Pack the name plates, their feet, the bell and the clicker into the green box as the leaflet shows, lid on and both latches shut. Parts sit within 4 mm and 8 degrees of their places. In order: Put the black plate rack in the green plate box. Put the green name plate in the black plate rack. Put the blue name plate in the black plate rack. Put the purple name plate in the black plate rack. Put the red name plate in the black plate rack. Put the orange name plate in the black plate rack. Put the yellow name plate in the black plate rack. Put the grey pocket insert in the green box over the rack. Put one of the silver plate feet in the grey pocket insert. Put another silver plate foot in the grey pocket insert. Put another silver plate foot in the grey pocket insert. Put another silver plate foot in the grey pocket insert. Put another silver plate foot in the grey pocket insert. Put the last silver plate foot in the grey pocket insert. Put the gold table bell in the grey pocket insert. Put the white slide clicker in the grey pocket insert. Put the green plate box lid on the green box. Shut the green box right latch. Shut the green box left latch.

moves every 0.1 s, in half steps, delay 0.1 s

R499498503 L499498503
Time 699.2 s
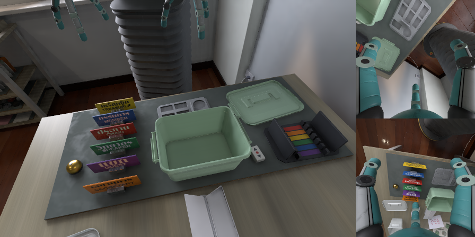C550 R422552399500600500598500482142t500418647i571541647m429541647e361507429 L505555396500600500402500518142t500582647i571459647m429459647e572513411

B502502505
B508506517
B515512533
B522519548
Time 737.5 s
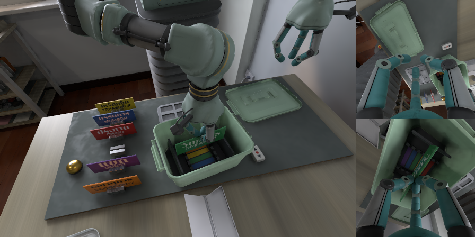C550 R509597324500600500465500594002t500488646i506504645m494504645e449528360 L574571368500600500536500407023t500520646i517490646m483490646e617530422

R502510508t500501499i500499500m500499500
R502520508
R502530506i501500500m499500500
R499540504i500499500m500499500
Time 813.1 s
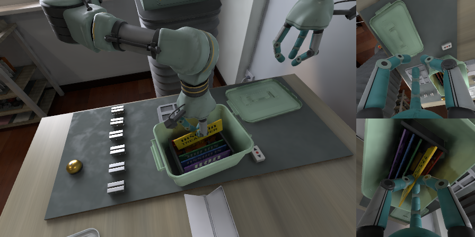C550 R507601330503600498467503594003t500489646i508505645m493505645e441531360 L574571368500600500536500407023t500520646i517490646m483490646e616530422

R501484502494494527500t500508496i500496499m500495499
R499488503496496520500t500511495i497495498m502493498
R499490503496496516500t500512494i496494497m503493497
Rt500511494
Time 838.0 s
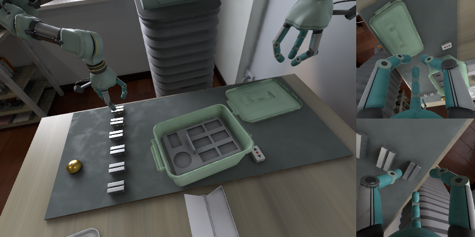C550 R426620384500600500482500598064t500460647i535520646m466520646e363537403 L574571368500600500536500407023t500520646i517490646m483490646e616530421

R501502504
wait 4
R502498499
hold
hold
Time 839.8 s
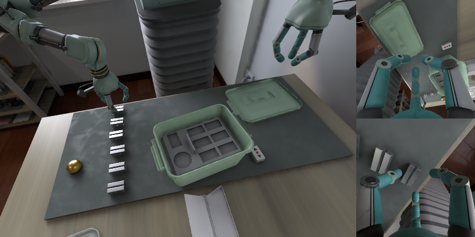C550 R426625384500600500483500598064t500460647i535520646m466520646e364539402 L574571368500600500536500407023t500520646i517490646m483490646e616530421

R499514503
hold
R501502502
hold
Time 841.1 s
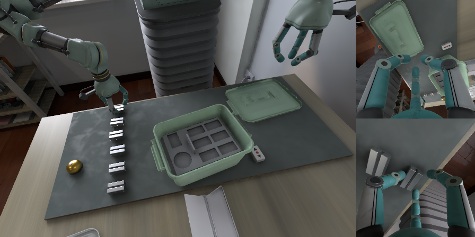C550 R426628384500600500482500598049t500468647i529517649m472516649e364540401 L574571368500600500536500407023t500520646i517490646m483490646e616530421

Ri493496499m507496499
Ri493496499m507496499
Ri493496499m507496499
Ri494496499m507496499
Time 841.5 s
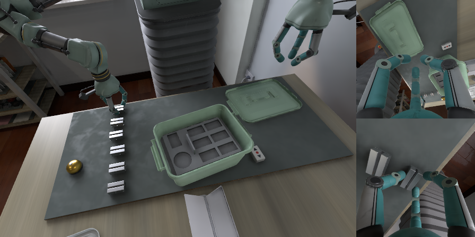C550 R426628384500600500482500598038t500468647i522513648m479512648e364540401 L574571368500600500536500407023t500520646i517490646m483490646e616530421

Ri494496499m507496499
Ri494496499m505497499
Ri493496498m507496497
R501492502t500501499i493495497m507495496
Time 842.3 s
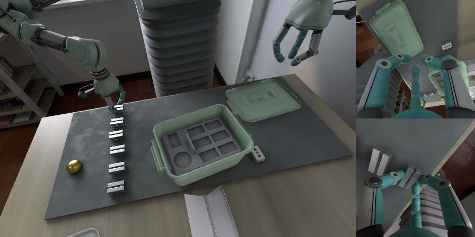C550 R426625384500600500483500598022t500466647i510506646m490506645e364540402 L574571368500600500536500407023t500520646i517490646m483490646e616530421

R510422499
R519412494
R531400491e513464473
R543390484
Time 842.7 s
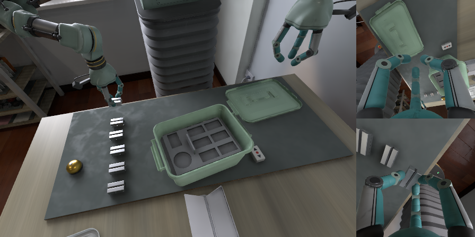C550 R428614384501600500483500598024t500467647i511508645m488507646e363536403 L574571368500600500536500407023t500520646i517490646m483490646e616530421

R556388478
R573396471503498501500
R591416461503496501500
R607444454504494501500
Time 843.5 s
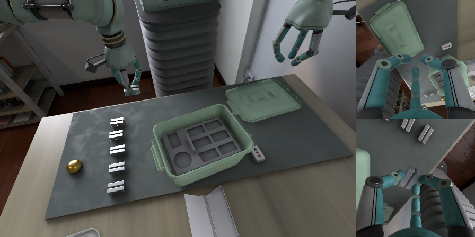C550 R455592372499600503478497598024t500468647i511508645m488507646e384526379 L574571368500600500536500407023t500520646i517490646m483490646e616531421

R624492447504490499500
R625490445504490499500
R626492440502492499500
R626492440502492499500
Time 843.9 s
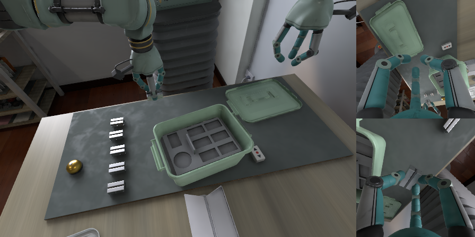C550 R475591364499600505473494596024t500468647i511508645m488507646e404525367 L574571368500600500536500407023t500520646i517490646m483490646e616531421

R625492443502492499500
R625492443504492499500
R625492445504492499500
R623492443502492499500
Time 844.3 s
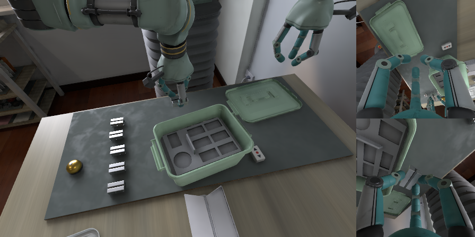C550 R496590354498600508469492595024t500468647i511508645m488507646e425524361 L574571368500600500536500407023t500520646i517490646m483490646e616531421

R618492447502492499500
R603500454502492499500
R583514464502494499500
R556534477
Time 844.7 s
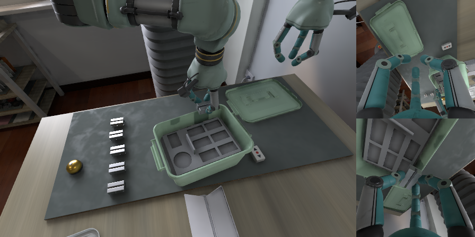C550 R514590346497599510465490593024t500468647i511508645m487507646e446524360 L574571368500600500536500407023t500520646i517490646m483490646e616531421

R529552491
R509556501
R500552506
R498542507
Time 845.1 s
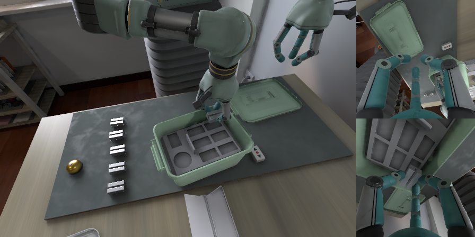C550 R520598344497599510464490593024t500468647i511508645m487507646e455528361 L574571368500600500536500407023t500520646i517490646m483490646e616531421

R498534507
R497528505
R497526505
R497518503
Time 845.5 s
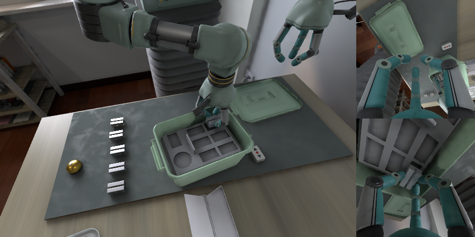C550 R520604345497599510464490593024t500468647i511508645m487507646e455532361 L574571368500600500536500407023t500520646i517490646m483490646e616531421

R497512503
hold
hold
hold
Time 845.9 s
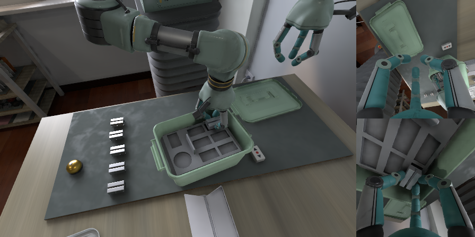C550 R520606345498599510464490593024t500468647i511508645m487507646e455534361 L574571368500600500536500407023t500520646i517490646m483490646e616531421

hold
hold
hold
R495496504
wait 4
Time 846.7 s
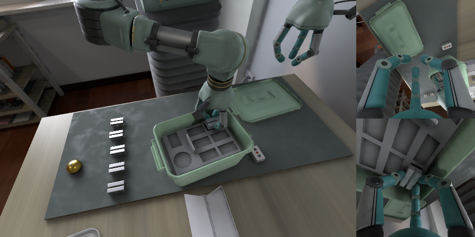C550 R519606345498599510464490593024t500468647i511508645m487507646e455534361 L574571368500600500536500407023t500520646i517490646m483490646e616531421

R497498503501500497500
hold
R497498503501500496500
R497498503
R497498503501500496500
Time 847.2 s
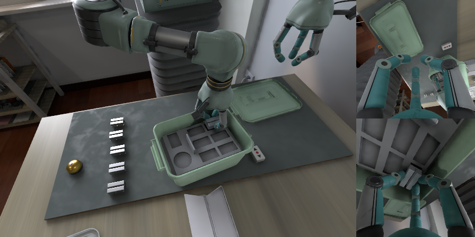C550 R519606345499599510464490593024t500468647i511508645m487507646e454535361 L574571368500600500536500407023t500520646i517490646m483490646e616531421

R497500503
hold
R497498503501500497500
R497498503501500496500
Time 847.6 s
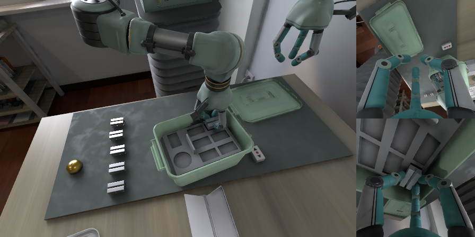C550 R519606346500599511464490593024t500468647i511508645m487507646e453535361 L574571368500600500536500407023t500520646i517490646m483490646e616531421

hold
R497500503501500496500
hold
R497500503501500497500
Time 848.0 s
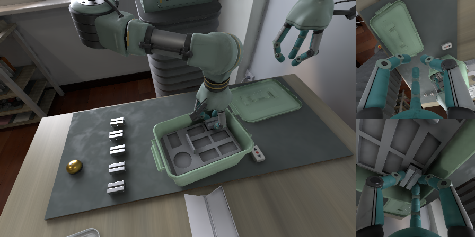C550 R519607346502599511464490593024t500468647i511508645m487507646e452536361 L574571368500600500536500407023t500520646i517490646m483490646e616531421

R495500504501500497500
R495498504501502496500
R495498504
R497498503
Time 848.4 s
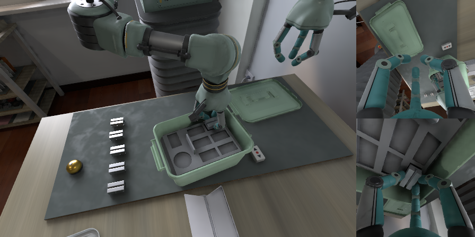C550 R519607346504599512464490593024t500468647i511508645m487507646e451537361 L574571368500600500536500407023t500520646i517490646m483490646e616531421

R497502503501500497500
R499504503
R499506503
R499506503
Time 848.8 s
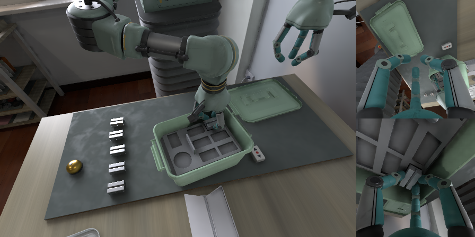C550 R519608346505599513464490593024t500468647i511508645m487507646e450537361 L574571368500600500536500407023t500520646i517490646m483490646e616531421

hold
hold
hold
hold
Rt500490500i504502499m496502499
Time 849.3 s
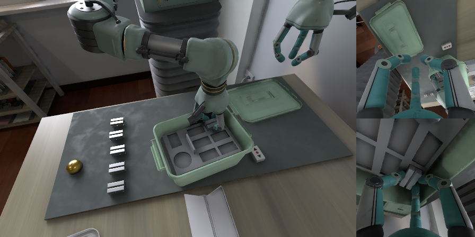C550 R519609346505599513464490593024t500468647i511508645m487507646e450538361 L574571368500600500536500407023t500520646i517490646m483490646e616531421

hold
Rt500490500
Rt500494500i505503501m496503501
Rt500499500
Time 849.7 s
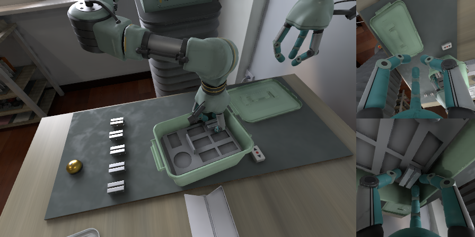C550 R519609346505599513464490593036t500458647i515509644m484509645e450538361 L574571368500600500536500407023t500520646i517490646m483490646e616531421

Rt500501500i503501502m498501501
Rt500502500m499501501
Rt500502500i501500502m499501502
Ri500500501
hold
Ri499500499
Rm501500499
Rm501500498
Rm500501498
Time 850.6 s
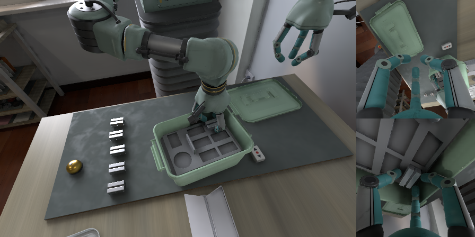C550 R519609346505599513464490593038t500459647i518511646m483510646e450538361 L574571368500600500536500407023t500520646i517490646m483490646e616531421

R497494503m500500499
R496484501
R498472501m499500501
R497458499i501500501m499501502
R497444497m500500501
R494426494
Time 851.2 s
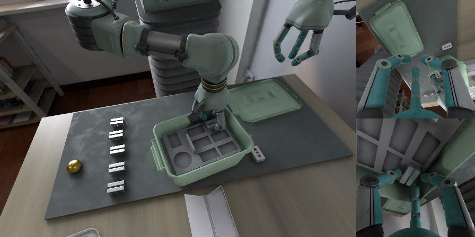C550 R519606346505599513464490593039t500459647i518511646m482511647e450536361 L574571368500600500536500407023t500520646i517490646m483490646e616531421

R478420496
R451428505498504501500
R419450517497506503500
R395474526495508504500
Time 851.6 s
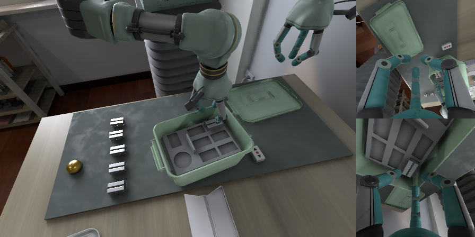C550 R517595345505599512464490593040t500459647i519511647m482511647e447529360 L574571368500600500536500407023t500520646i517490646m483490646e616531421

R378492533495510504500
R368502541495510504500
R364504542495510504500
R365506544495510504500
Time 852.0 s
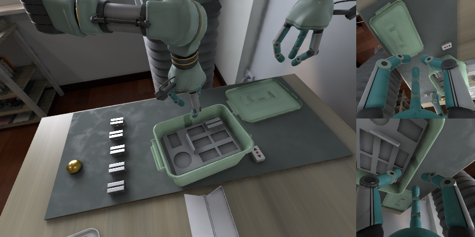C550 R499592349504600509469493595040t500459647i519511647m482511647e429526361 L574571368500600500536500407023t500520646i517490646m483490646e616531421

R367506543495510504500
R369504545495512504500
R371504544495512504500
R371504544495510504500
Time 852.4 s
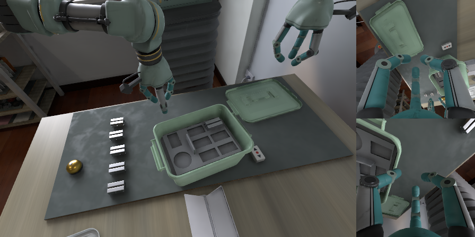C550 R478593355503600505475496597039t500459647i519511647m482511647e408526366 L574571368500600500536500407023t500520646i517490646m483490646e616531421

R369506545495510504500
R369508545495510504500
R369518545497510503500
R373534541497510503500
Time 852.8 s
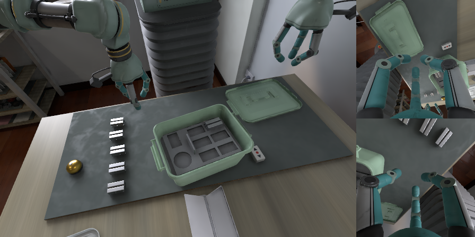C550 R457594361502600502480498598039t500459647i519511647m482511647e388527376 L574571368500600500536500407023t500520646i517490646m483490646e616531421

R384556538
R397574532499504503500
R418584527
R441582520
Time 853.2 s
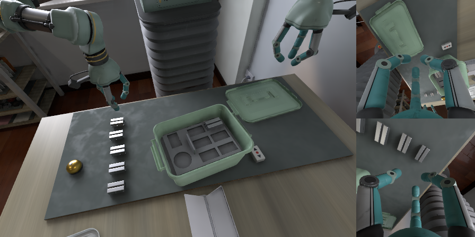C550 R438602366501600500485500599039t500459647i519511647m482511647e372531389 L574571368500600500536500407023t500520646i517490646m483490646e616531421

R464578513
R481572508
R494564506
R499550504
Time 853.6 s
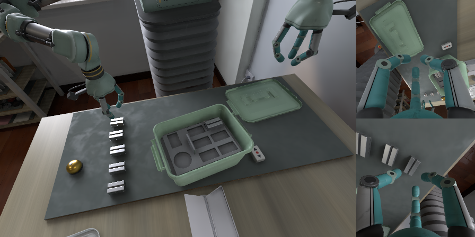C550 R430615368500600501485500599039t500459647i519511647m482511647e368536395 L574571368500600500536500407023t500520646i517490646m483490646e616531421

R499532504
R501516502
hold
R501500502
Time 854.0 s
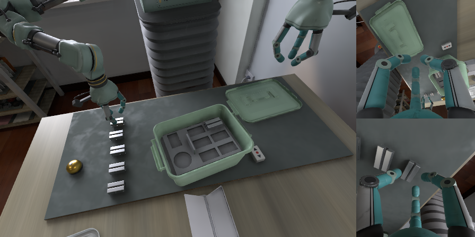C550 R430622369500600501485500599039t500459647i519511647m482511647e369539394 L574571368500600500536500407023t500520646i517490646m483490646e616531421

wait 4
R503496501
hold
hold
R503498501
hold
hold
R501502502
R498506501
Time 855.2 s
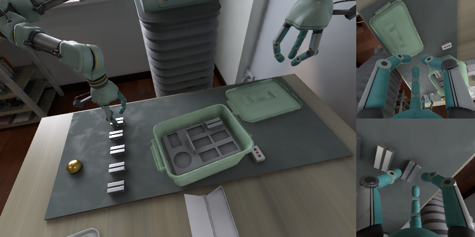C550 R430622369500600500485500599039t500459647i519511647m482511647e369539394 L574571368500600500536500407023t500520646i517490646m483490646e616531421

R498512501
R497514499
R498516501
R500516500
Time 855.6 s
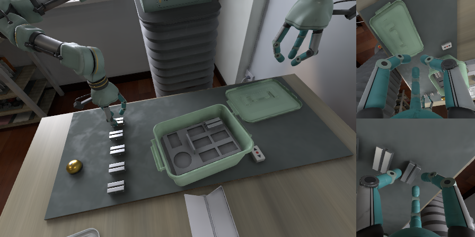C550 R430624368500600500485500599039t500459647i519511647m482511647e369540394 L574571368500600500536500407023t500520646i517490646m483490646e616531421

R501516502
R499514503
R499510503
hold
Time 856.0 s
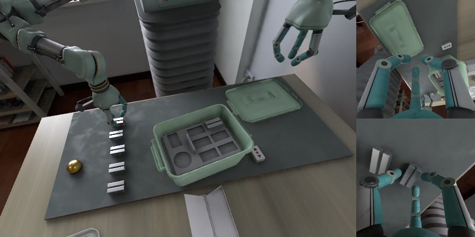C550 R430627368500600500485500599039t500459647i519511647m482511647e370541393 L574571368500600500536500407023t500520646i517490646m483490646e616531421

hold
hold
hold
Rt500507500i495497500m505497500
hold
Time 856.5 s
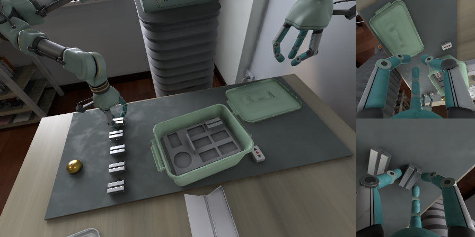C550 R430628368500600500485500599039t500459647i519511647m482510647e370541393 L574571368500600500536500407023t500520646i517490646m483490646e616531421

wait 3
Rt500502500
Rt500503500
Rt500504499
Rt500504499m500500499
Rt500504498i499499499m501499498
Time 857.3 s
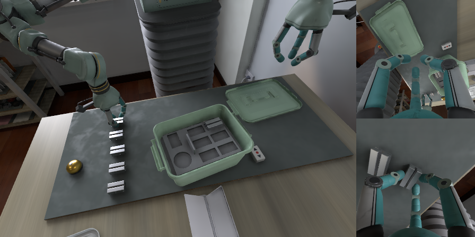C550 R430628368500600500485500599028t500466647i514508647m486508647e370541393 L574571368500600500536500407023t500520646i517490646m483490646e616531421

Rt500503498
Ri498497498m501497498
Rt500501499i498496498m501496499
Rt500500501m501496500
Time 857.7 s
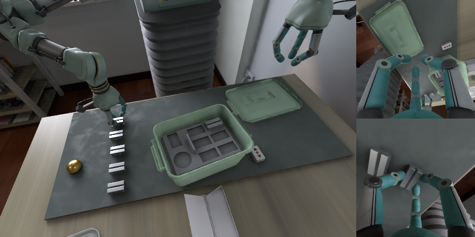C550 R430628368500600500485500599027t500467646i513509647m487508646e370541393 L574571368500600500536500407023t500520646i517490646m483490646e616531421

R501492502i498496499m501496501
R501482504
R501466502
R501448502
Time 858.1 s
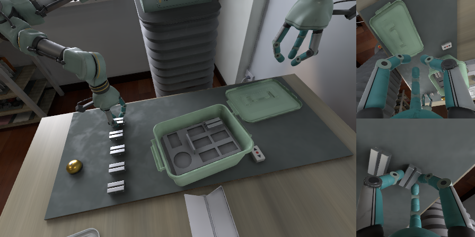C550 R430627368500600500485500599026t500465647i512506646m487506647e370541393 L574571368500600500536500407023t500520646i517490646m483490646e616531421

R504432501e496468499
R508422500
R518412497
R529400491
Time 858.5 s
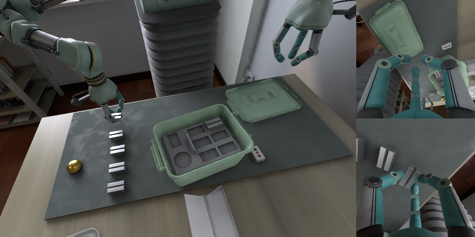C550 R430619368500600500485500599026t500464647i512506646m487506647e369537394 L574571368500600500536500407023t500520646i517490646m483490646e616531421

R545390484
R562388479
R581400471503498501500
R601424460504494501500
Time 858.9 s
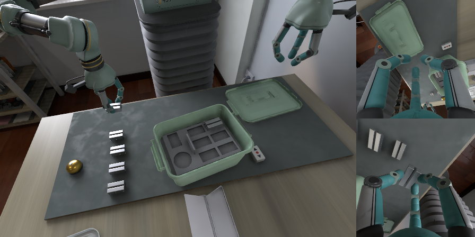C550 R436603366500600500485500599026t500464647i512506646m487506647e371531391 L574571368500600500536500407023t500520646i517490646m483490646e616531421

R616450454507492502500
R627470450507490502500
R631480449507488502500
R631484449507488502500
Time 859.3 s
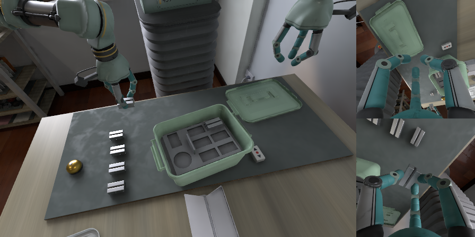C550 R453593359499600503481497598026t500464647i512506646m487505647e386526377 L574571368500600500536500407023t500520646i517490646m483490646e616531421

R629486450507488502500
R631486449506488500500
R630488447506488500500
R628486448506488500500
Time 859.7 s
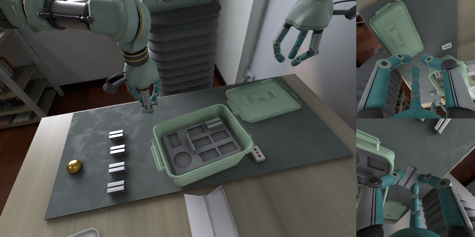C550 R473591351497600507475492597026t500464647i512506646m487505647e407525366 L574571368500600500536500407023t500520646i517490646m483490646e616531421

R624488447507488502500
R621490450506490500500
R608500456506490500500
R588516466504492501500
